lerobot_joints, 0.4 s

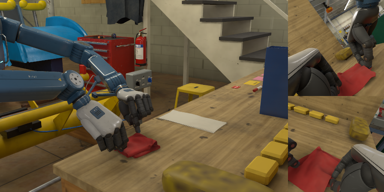R joints 63 72 -82 121 34 -69 116, 689 -407 877, 23 27 -93, 67 -74 -5, 0, tips 23 58 172, 25 81 174, 8 61 94, -14 58 85, -30 58 77. L joints 70 12 -93 79 52 -7 21, 771 -307 903, 23 -55 -81, -32 74 -59, 0, tips 30 -63 114, 24 -68 177, 9 -62 106, -14 -57 94, -32 -55 85. Torso joints 380. Camera 681 -1382 1345, 10 96 -28, 99 -11 -1
{"right_j1.pos": 63.1, "right_j2.pos": 72.4, "right_j3.pos": -82.4, "right_j4.pos": 120.6, "right_j5.pos": 33.9, "right_j6.pos": -69.1, "right_j7.pos": 116.3, "right_grip.pos": 0, "right_thumb_x.pos": 22.7, "right_thumb_y.pos": 57.7, "right_thumb_z.pos": 172.2, "right_index_x.pos": 25.3, "right_index_y.pos": 80.7, "right_index_z.pos": 174.0, "right_middle_x.pos": 7.9, "right_middle_y.pos": 60.9, "right_middle_z.pos": 94.4, "right_ring_x.pos": -13.8, "right_ring_y.pos": 57.6, "right_ring_z.pos": 84.8, "right_little_x.pos": -29.9, "right_little_y.pos": 57.5, "right_little_z.pos": 76.8, "left_j1.pos": 70.4, "left_j2.pos": 11.5, "left_j3.pos": -93.1, "left_j4.pos": 78.6, "left_j5.pos": 52.2, "left_j6.pos": -6.6, "left_j7.pos": 21.0, "left_grip.pos": 0, "left_thumb_x.pos": 29.6, "left_thumb_y.pos": -62.6, "left_thumb_z.pos": 113.9, "left_index_x.pos": 24.3, "left_index_y.pos": -68.4, "left_index_z.pos": 177.0, "left_middle_x.pos": 8.8, "left_middle_y.pos": -61.6, "left_middle_z.pos": 105.6, "left_ring_x.pos": -14.5, "left_ring_y.pos": -57.0, "left_ring_z.pos": 93.9, "left_little_x.pos": -31.5, "left_little_y.pos": -54.7, "left_little_z.pos": 84.9, "t1.pos": 379.8}

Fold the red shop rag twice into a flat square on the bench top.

{"right_j1.pos": 63.0, "right_j2.pos": 72.3, "right_j3.pos": -82.5, "right_j4.pos": 120.5, "right_j5.pos": 33.8, "right_j6.pos": -69.0, "right_j7.pos": 116.3, "right_grip.pos": 4, "right_thumb_x.pos": 21.7, "right_thumb_y.pos": 49.5, "right_thumb_z.pos": 175.9, "right_index_x.pos": 22.6, "right_index_y.pos": 88.9, "right_index_z.pos": 177.3, "right_middle_x.pos": 8.5, "right_middle_y.pos": 63.1, "right_middle_z.pos": 93.8, "right_ring_x.pos": -14.7, "right_ring_y.pos": 60.0, "right_ring_z.pos": 83.4, "right_little_x.pos": -30.4, "right_little_y.pos": 58.1, "right_little_z.pos": 75.8, "left_j1.pos": 70.6, "left_j2.pos": 11.4, "left_j3.pos": -93.3, "left_j4.pos": 78.4, "left_j5.pos": 52.4, "left_j6.pos": -6.4, "left_j7.pos": 21.1, "left_grip.pos": 0, "left_thumb_x.pos": 29.6, "left_thumb_y.pos": -62.7, "left_thumb_z.pos": 113.6, "left_index_x.pos": 24.2, "left_index_y.pos": -68.2, "left_index_z.pos": 177.1, "left_middle_x.pos": 8.8, "left_middle_y.pos": -61.6, "left_middle_z.pos": 105.6, "left_ring_x.pos": -14.5, "left_ring_y.pos": -57.1, "left_ring_z.pos": 93.8, "left_little_x.pos": -31.4, "left_little_y.pos": -54.7, "left_little_z.pos": 84.8, "t1.pos": 379.5}
